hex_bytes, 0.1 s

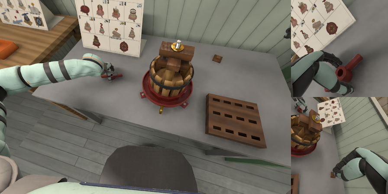R 327 148 236, 16 98 7, -42 1 91, 0, tips 10 35 104, 16 40 105, 6 38 53. L -205 479 394, 0 100 -1, 5 -1 -100, 56, tips 12 -5 105, 20 -73 106, 6 -74 105. Base. Camera 499, -1 89 46, 100 2 0

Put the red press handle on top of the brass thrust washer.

800800800800800800FF48008008008008008008008008008008008008008008004D5800800800800800800800800800800800800
